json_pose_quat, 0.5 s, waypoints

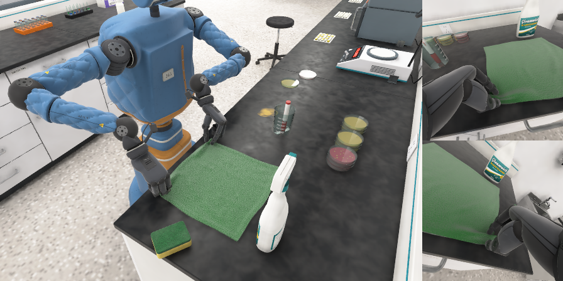R 453 -489 18, 2 0 -100, 97 -24 2, 4, tips 16 30 123, 24 58 125, 6 44 75, -13 41 67. L 453 -199 16, 1 -47 -88, -98 -16 8, 2, tips 17 -32 125, 24 -57 126, 6 -44 74, -13 -40 67. Camera 897 -882 693, -42 64 -64, 85 53 -2
{"right": {"position": [0.453, -0.489, 0.018], "rotation": [0.006, 0.787, 0.617, 0.009], "gripper": 0.004, "thumb": [0.016, 0.030, 0.123], "index": [0.024, 0.058, 0.125], "middle": [0.006, 0.044, 0.075], "ring": [-0.013, 0.041, 0.067]}, "left": {"position": [0.453, -0.199, 0.016], "rotation": [0.186, 0.745, -0.621, 0.159], "gripper": 0.002, "thumb": [0.017, -0.032, 0.125], "index": [0.024, -0.057, 0.126], "middle": [0.006, -0.044, 0.074], "ring": [-0.013, -0.040, 0.067]}}

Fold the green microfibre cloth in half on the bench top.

{"right": {"position": [0.456, -0.488, 0.019], "rotation": [0.006, 0.786, 0.618, 0.009], "gripper": 0.000, "thumb": [0.017, 0.039, 0.124], "index": [0.024, 0.050, 0.125], "ring": [-0.013, 0.040, 0.066]}, "left": {"position": [0.458, -0.199, 0.017], "rotation": [0.184, 0.746, -0.620, 0.158], "gripper": 0.000, "thumb": [0.017, -0.047, 0.120], "index": [0.023, -0.043, 0.121], "middle": [0.006, -0.044, 0.072], "ring": [-0.013, -0.040, 0.064]}}
